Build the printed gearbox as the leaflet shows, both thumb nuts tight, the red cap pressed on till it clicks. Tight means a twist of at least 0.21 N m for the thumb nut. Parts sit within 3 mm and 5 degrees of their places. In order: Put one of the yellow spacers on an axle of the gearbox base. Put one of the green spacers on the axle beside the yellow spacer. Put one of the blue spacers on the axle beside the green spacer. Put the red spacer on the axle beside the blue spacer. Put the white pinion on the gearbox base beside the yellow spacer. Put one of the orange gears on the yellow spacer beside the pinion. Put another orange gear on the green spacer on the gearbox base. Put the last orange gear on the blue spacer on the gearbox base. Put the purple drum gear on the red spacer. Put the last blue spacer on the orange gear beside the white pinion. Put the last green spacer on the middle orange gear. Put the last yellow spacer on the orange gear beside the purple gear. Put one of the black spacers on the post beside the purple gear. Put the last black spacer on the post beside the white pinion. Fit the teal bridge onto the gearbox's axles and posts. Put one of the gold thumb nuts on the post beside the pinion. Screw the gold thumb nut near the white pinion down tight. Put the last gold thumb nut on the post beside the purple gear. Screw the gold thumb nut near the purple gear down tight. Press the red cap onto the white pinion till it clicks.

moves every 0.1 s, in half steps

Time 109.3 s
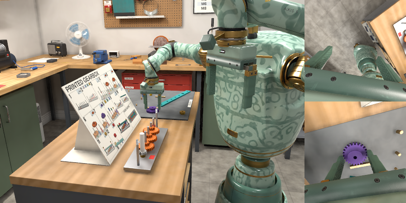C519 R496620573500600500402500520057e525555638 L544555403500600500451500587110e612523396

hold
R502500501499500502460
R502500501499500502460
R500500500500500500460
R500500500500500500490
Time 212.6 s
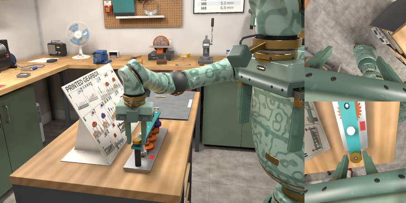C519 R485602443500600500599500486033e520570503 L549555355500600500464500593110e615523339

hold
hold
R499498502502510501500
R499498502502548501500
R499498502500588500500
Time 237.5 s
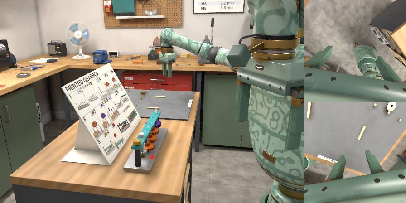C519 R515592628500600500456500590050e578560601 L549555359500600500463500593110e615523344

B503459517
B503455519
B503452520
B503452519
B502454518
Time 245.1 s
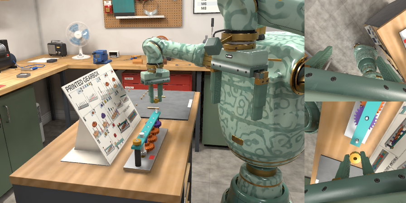C519 R501595519500600501410501456026e499545591 L543555386500600500452500588110e612523378

R509512459497488501500
R504508484
hold
hold
hold
R496500503
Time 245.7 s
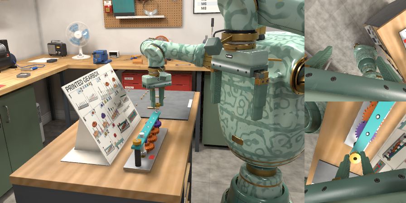C519 R502596514500600500412500452026e496546586 L544555386500600500452500588110e612523378

R492502507
R494506506
R499508502
R500508500
R502508501
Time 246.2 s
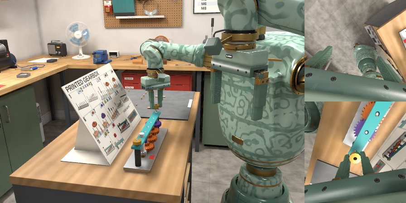C519 R501598515500600500412500452026e497547587 L544555386500600500452500588110e612523378

R502510501
R502514501
R500514500
R499510502
R499504502
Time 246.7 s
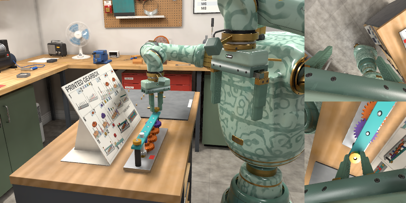C519 R501601514500600499412500452025e496549587 L544555386500600500452500588110e612523378

R499502502502500501500
hold
hold
hold
R499504502500506500500
R499504502500542500500
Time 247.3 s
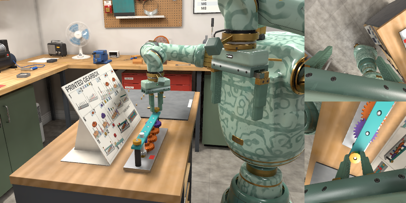C519 R501602514500600500410500457025e496549587 L544555386500600500452500588110e612523378

R499504502502582501500
R499504502500600500500
R499504502500602500500
R499504502500602500500
R499502502500604500500
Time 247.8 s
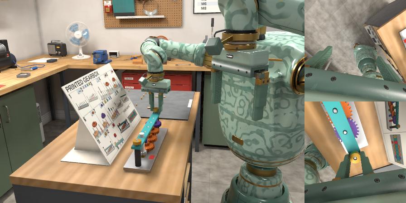C519 R501602514500600499407500537025e497544587 L544555386500600500452500588110e612523378

R499504502501604498500
R497504501500602500500
R496502503500604500500
R496502503500604500500
R496502503500604500500
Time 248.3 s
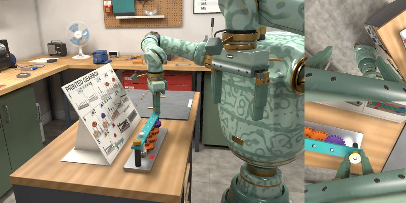C519 R501602514500600500487500599025e498539587 L544555386500600500452500588110e612523378

R498502504500604500500
R497504505500604500500
R497502505500596500500
R497502505500560500500
R497502505502522501500
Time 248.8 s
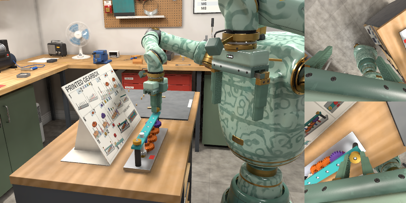C519 R501602514500600499557501582025e499534586 L544555386500600500452500588110e612523378

hold
hold
R497504505502454501515
R500504504502408501510
R501500503500392500500
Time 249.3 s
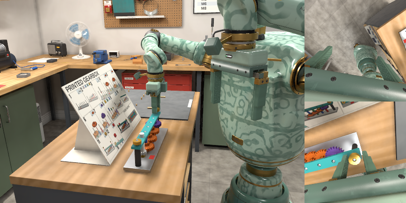C519 R501602515500600500518500598035e498536587 L543555386500600500452500588110e612523378

R500498500500390500500
R500498500500390500500
R502500501500390500500
R502500501500390500500
R502500501500390500500
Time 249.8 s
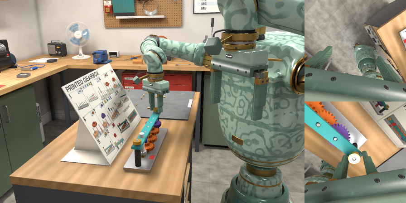C519 R501602515500600500424501565035e497542587 L543555386500600500452500588110e612523378

R500500500502390501500
R500500500502390501500
R500500500500390500500
R502500501500390500500
R502500501500390500500
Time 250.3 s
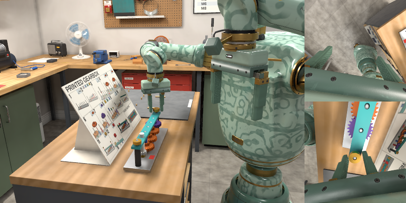C519 R501602515500600500406500467035e496548587 L544555386500600500452500588110e612523378

R500498500500390500500
R500498500500390500500
R500500500500390500500
R500500500500390500500
R500500500500390500500
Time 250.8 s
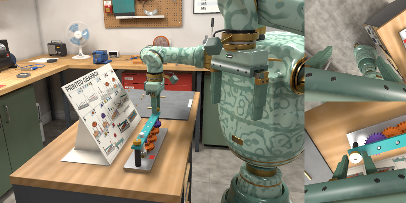C519 R501602515500600501471501404035e496554586 L544555386500600500452500588110e612523378

R502500501500390500500
R502500501498392499500
R501498498498390499500
R501498498499390502500
R502500501499390502500
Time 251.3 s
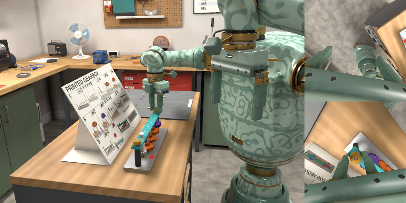C519 R501602515500600500575500434035e496560586 L544555386500600500452500588110e612523378

R502500501500390500500
R500500500500390500500
R500500500500392500500
R500500500500390500500
R502500501500398500500
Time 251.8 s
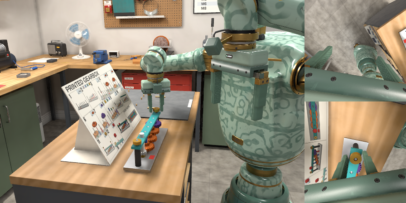C519 R500602515500600500595500532035e496567584 L544555386500600500452500588110e612523378

R500500500500436500500
hold
hold
R502498501500500500465
hold
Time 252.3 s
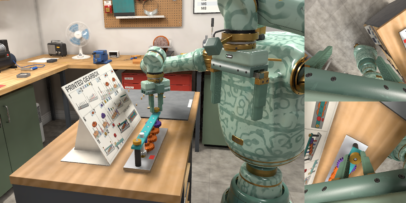C519 R501602515500600500587500549027e496569584 L544555386500600500452500588110e612523378

R499500502
hold
R499500502499508502500
R499500502502548501500
R497498501502588501500
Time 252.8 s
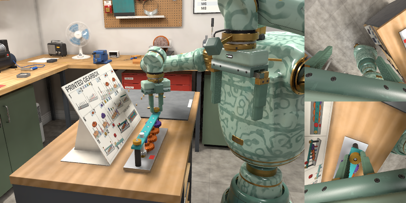C519 R501602515500600500594500535027e496568584 L544555386500600500452500588110e612523378

R497498501500608500500
R496500503500612500500
R496500503502612501500
R496500503502612501500
R496500503500612500500
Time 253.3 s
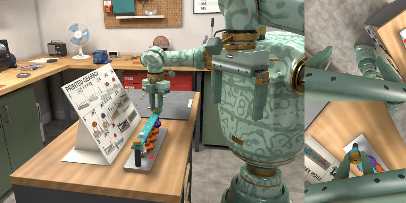C519 R501602515500600500572500431027e496560586 L544555386500600500452500588110e612523378

R496498503500612500500
R496498503502612501500
R496498503502612501500
R495498504502614501500
R495498504502612501500
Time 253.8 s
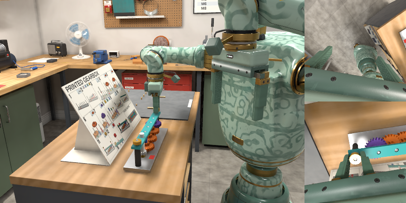C519 R501602514501600500487500401027e496554587 L544555386500600500452500588110e612523378

R497498505502612501500
R497498505502612501500
R497496505502612501500
R497496505502612501500
R497496505503612499500
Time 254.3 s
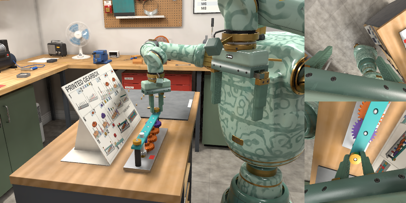C519 R501602514500600499404500471027e496548587 L544555386500600500452500588110e612523378

R497496505501612498500
R497496505500612500500
R499496506502612501500
R499496506503612499500
R499496506501612498500
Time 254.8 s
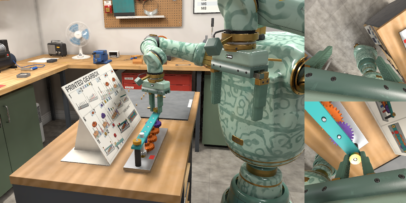C519 R501602514500600500427500568027e497542587 L544555386500600500452500588110e612523378

R499496506500612500500
R499496506500612500500
R500496504500612500500
R500496504500614500500
R500496504500612500500
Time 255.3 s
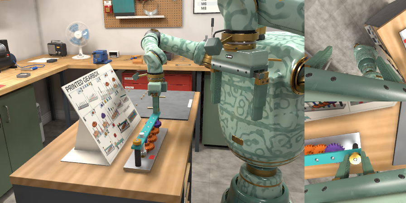C519 R500603514500600500522500597027e498536586 L544555386500600500452500588110e612523378

R500496504500604500500
R500496504500566500500
R500496504500524500500
hold
R500496504500502500500
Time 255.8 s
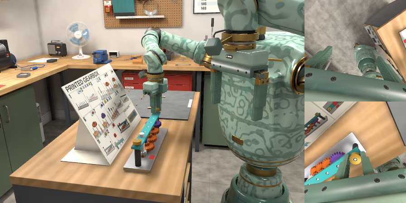C519 R500603515500600500558500582027e499533586 L544555386500600500452500588110e612523378

R500496504500494500515
R500496504500454500508
R501496503500414500500
R500500500500394500500
R501500498500390500500
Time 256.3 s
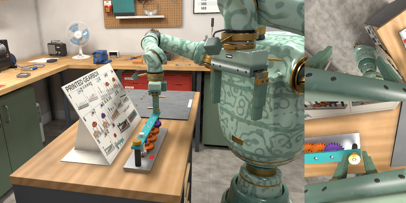C519 R500602515500600500497500600035e498536587 L543555386500600500452500588110e612523378

R502500501500390500500
R502500501500390500500
R500500500500390500500
R500498500500390500500
R502498501500390500500
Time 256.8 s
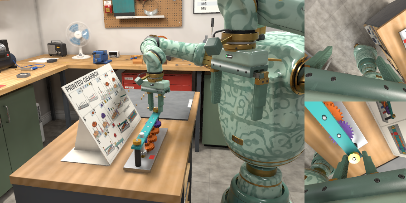C519 R500602515501600500412501547035e497542587 L544555386500600500452500588110e612523378

R502500501502390501500
R500500500502390501500
R500500500500390500500
R502500501500390500500
R502500501500390500500
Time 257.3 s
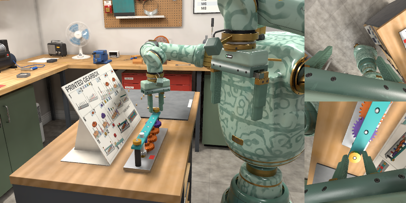C519 R501602515500600500415500448035e496548587 L544555386500600500452500588110e612523378

R500500500500390500500
R500500500500390500500
R500500500500390500500
R502500501500390500500
R502498501498390499500
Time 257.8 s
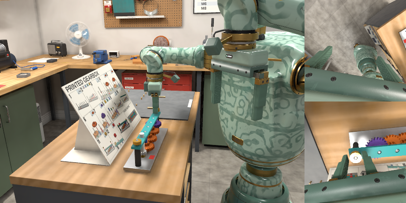C519 R501602515500600500502500400035e496554586 L544555386500600500452500588110e612523378

R500498500498390499500
R499500502499390502500
R500500500499390502500
R502500501500390500500
R502500501500392500500
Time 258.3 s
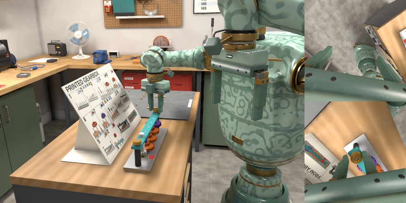C519 R500602515500600500587500451035e496561586 L544555386500600500452500588110e612523378

R500498500500390500500
R500498500500390500500
R502500501500390500500e502534492
R502500501500398500500
R500500500500436500500
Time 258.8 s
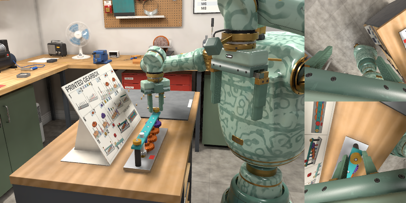C519 R500602515500600500589500545035e496568584 L544555386500600500452500588110e612523378

hold
hold
R502498501500502500465
hold
hold
hold
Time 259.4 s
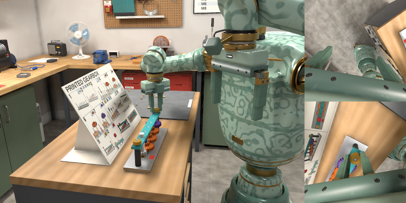C519 R500602515501600500588499548026e496569584 L544555386500600500452500588110e612523378

R497498501501508503500
R497498501501546503500
R497498501499588502500
R497500501499608502500
R497500501502612501500
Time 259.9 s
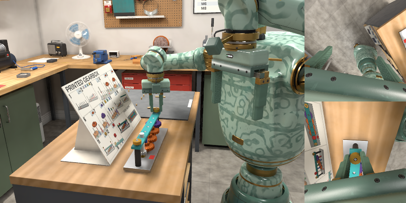C519 R501602515500600500600500496026e496565585 L544555386500600500452500588110e612523378

R496500503502612501500
R496500503502612501500
R495500502502612501500
R495500502502612501500
R495500502502612501500
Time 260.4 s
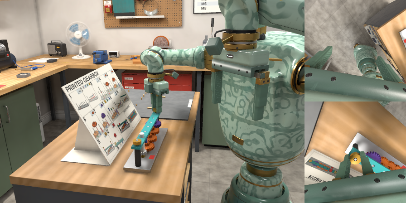C519 R501602515501600500548499412025e496557586 L544555386500600500452500588110e612523378

R494500503502612501500
R494500503502614501500
R494500503502614501500
R494500506502612501500
R494500506502612501500
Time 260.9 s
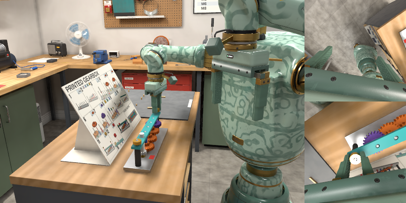C519 R501602514500600499448499415025e496551587 L544555386500600500452500588110e612523378

R494498506502612501500
R496498507503612499500
R495498509503612499500
R495498509503612499500
R497498510503612499500
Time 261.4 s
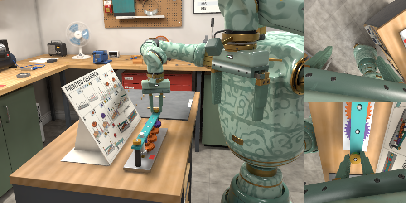C519 R501602514500600499400500502025e497545587 L544555386500600500452500588110e612523378

R498498508503612499500
R498498508503612499500
R498498508501612498500
R500498509501612498500
R501498507500612500500
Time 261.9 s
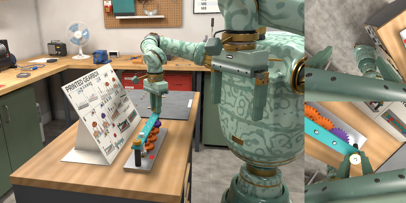C519 R500602514500600499442500582025e498540587 L544555386500600500452500588110e612523378

R501498507500612500500
R502498505501612498500
R502498505501612498500
R501498503500606500500
R501498503500566500500
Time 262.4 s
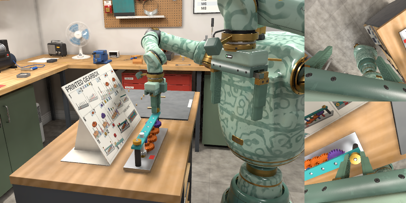C519 R500602515500600500549500587025e499533586 L543555386500600500452500588110e612523378

R501498503500524500500
hold
hold
R501498503500454500514
R501498503500408500510
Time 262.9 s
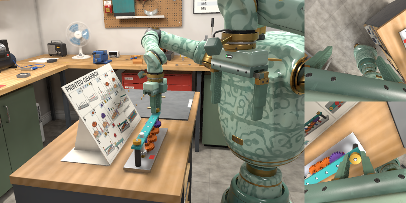C519 R500602515500600500546500589039e499534586 L544555386500600500452500588110e612523378

R502498501500392500500
R500500500500390500500
R500500500500390500500
R501500503500390500500
R501498503502390501500
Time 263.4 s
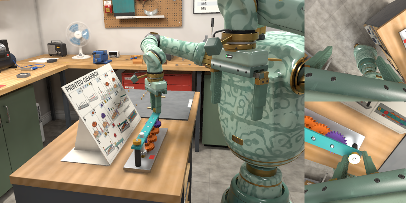C519 R500602515500600499457501590035e498540587 L544555386500600500452500588110e612523378

R502498501502390501500
R501500498500390500500
R501500498500390500500
R500500500500390500500
R502500501500390500500
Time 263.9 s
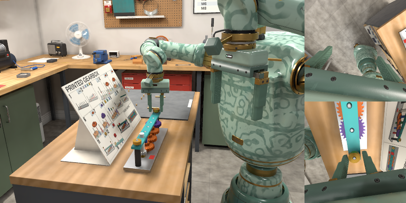C519 R500602515500600500400500497035e497546587 L544555386500600500452500588110e612523378

R502500501500390500500
R500500500500390500500
R500500500500392500500
R502500501500390500500
R502498501500390500500
